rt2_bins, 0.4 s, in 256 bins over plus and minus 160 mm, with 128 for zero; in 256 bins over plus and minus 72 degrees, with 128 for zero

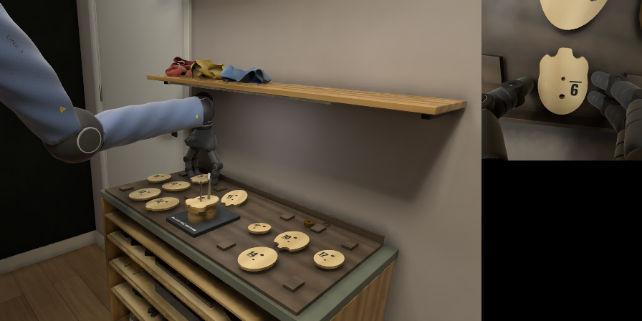R 919 -194 33, 2 0 -100, 18 98 0, 79, tips 0 -52 177, 15 50 178, -15 50 178. Base. Camera -39 -893 441, 83 48 -28, 51 -86 4

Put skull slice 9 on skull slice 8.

0 127 129 128 128 128 128 139 128 132 128 128 124 128 128 124 128 128 128 128
